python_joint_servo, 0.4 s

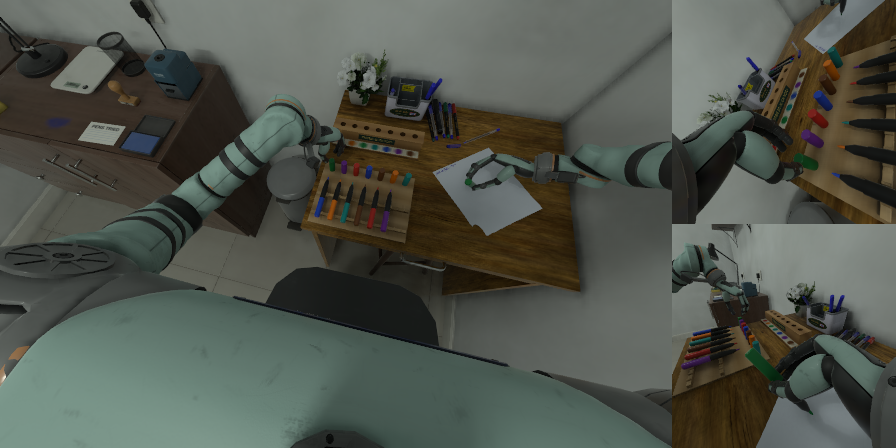R joints 90 61 -132 76 -135 -62 -61, 481 -240 81, -45 59 -67, 78 63 2, 10, tips 12 28 104, 17 51 105, 3 51 105. L joints 33 34 -28 108 63 -87 34, 498 126 72, 0 0 -100, -81 59 0, 25, tips 13 -20 105, 20 -58 105, 5 -58 105. Torso joints 230. Base. Camera 126 14 577, 33 11 -94, 22 -97 -3
right.servo_j([1.565, 1.071, -2.309, 1.322, -2.357, -1.085, -1.056])
right.gripper.move(0.010)
right.move_thumb(0.012, 0.028, 0.104)
right.move_index(0.017, 0.051, 0.105)
right.move_middle(0.003, 0.051, 0.105)
left.servo_j([0.581, 0.588, -0.487, 1.889, 1.106, -1.516, 0.597])
left.gripper.move(0.025)
left.move_thumb(0.013, -0.020, 0.105)
left.move_index(0.020, -0.058, 0.105)
left.move_middle(0.005, -0.058, 0.105)
torso.move(0.230)
base.move(0.000, 0.000, 0.000)

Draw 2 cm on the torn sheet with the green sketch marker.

right.servo_j([1.521, 1.068, -2.282, 1.264, -2.352, -1.121, -0.992])
right.gripper.move(0.000)
right.move_thumb(0.014, 0.040, 0.101)
right.move_index(0.017, 0.043, 0.103)
right.move_middle(0.003, 0.048, 0.103)
left.servo_j([0.582, 0.588, -0.487, 1.890, 1.107, -1.518, 0.599])
left.move_thumb(0.012, -0.020, 0.104)
left.move_middle(0.005, -0.059, 0.105)
